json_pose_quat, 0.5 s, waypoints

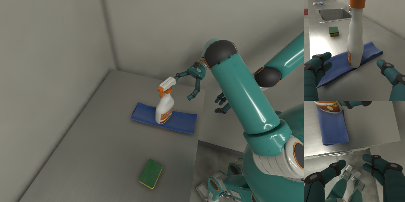R 311 143 1033, 29 23 -93, 62 -78 0, 34, tips 0 -26 145, 12 25 147, -12 25 146. L 459 254 1053, -22 84 -49, 97 26 1, 96, tips 0 57 146, 12 -56 147, -12 -56 147. Camera 81 613 1620, 54 -28 -79, -46 -89 0
{"right": {"position": [0.311, 0.143, 1.033], "rotation": [0.061, -0.927, -0.324, -0.179], "gripper": 0.034, "thumb": [0.000, -0.026, 0.145], "index": [0.012, 0.025, 0.147], "middle": [-0.012, 0.025, 0.146]}, "left": {"position": [0.459, 0.254, 1.053], "rotation": [0.400, -0.522, -0.686, -0.311], "gripper": 0.096, "thumb": [0.000, 0.057, 0.146], "index": [0.012, -0.056, 0.147], "middle": [-0.012, -0.056, 0.147]}}

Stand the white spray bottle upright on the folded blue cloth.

{"right": {"position": [0.311, 0.143, 1.034], "gripper": 0.035, "thumb": [0.000, -0.027, 0.146], "middle": [-0.012, 0.026, 0.147]}, "left": {"position": [0.461, 0.247, 1.060], "rotation": [0.400, -0.522, -0.686, -0.312], "gripper": 0.097, "thumb": [0.000, 0.057, 0.145]}}
